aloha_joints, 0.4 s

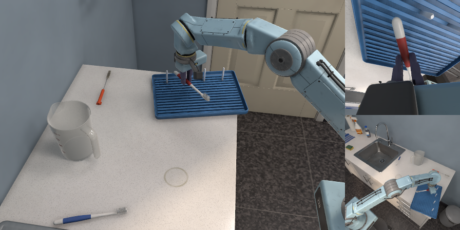R joints 35 56 7 51 -31 87 -10, 633 -365 989, 0 0 -100, -71 -71 0, 14. Torso joints 534. Camera 542 532 1708, 10 -70 -70, -99 -15 1
[0.612, 0.985, 0.116, 0.885, -0.544, 1.522, -0.180, 0.19, 0.534]

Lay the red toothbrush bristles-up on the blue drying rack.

[0.631, 1.048, 0.113, 0.852, -0.531, 1.478, -0.183, 0.12, 0.534]
